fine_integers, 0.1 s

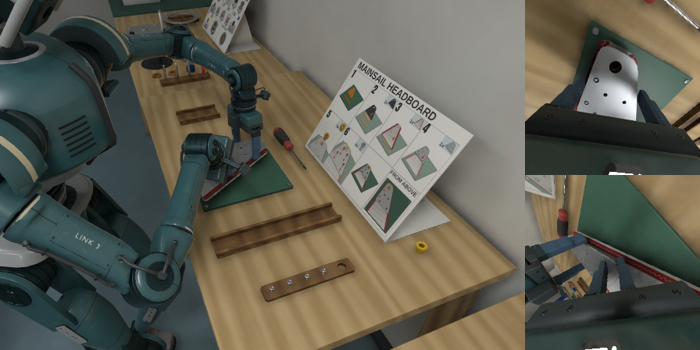R 366 175 896, 19 63 -76, -16 -74 -65, 19. L 398 280 892, 2 -8 -100, 61 -79 8, 93. Base. Camera 502 -637 1541, -5 77 -63, 100 6 0
36600,17516,89627,-24165,2808,-1569,1901,39793,27976,89191,28926,9883,-65,9281,0,0,0

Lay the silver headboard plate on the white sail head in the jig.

36576,17312,89615,-24172,2811,-1557,1811,39728,27866,89250,28900,9880,-113,8396,-5,6,0
